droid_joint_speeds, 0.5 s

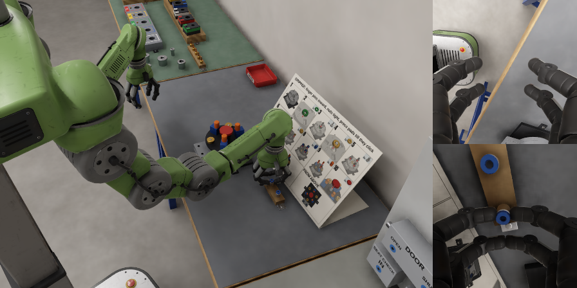R joints -1 24 18 54 140 119 -8, 599 -190 23, 0 0 -100, -85 52 0, 10, tips 19 -14 131, 18 12 130, -18 6 130, -18 -6 130. L joints 20 -19 72 58 123 144 -73, 460 334 124, 0 0 -100, 100 7 0, 52, tips 19 34 146, 18 -34 147, -18 -33 146, -18 34 147. Torso joints 803. Base. Camera -75 -721 1012, 46 55 -70, 76 -65 -1

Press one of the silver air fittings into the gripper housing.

[0.00, -0.05, 0.19, 0.04, -0.17, 0.30, -0.23, 1.00, 0.000, 0.000, 0.000, 0.000, -0.002, -0.001, 0.000, 0.000, 0.000, 0.000, 0.003, -0.001, 0.00, 0.00, 0.00, 0.00, 0.00, 0.00, 0.00, 0.58, 0.000, 0.000, 0.000, 0.000, 0.000, 0.000, 0.000, 0.000, 0.000, 0.000, 0.000, 0.000, 0.000, 0.000, 0.000, 0.000]
